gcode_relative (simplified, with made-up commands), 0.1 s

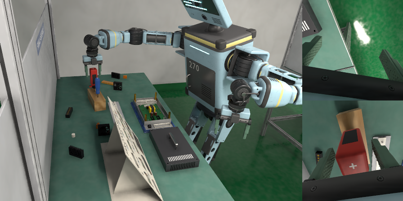R 606 -390 189, -1 -1 -100, -100 7 1, 70. L 262 451 184, 1 1 -100, -74 68 0, 110. Base. Camera 1036 1076 806, -45 -76 -46, -88 48 6

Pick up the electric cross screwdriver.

T1 G91 G1 X0.1 Y-0.3 Z-4.8
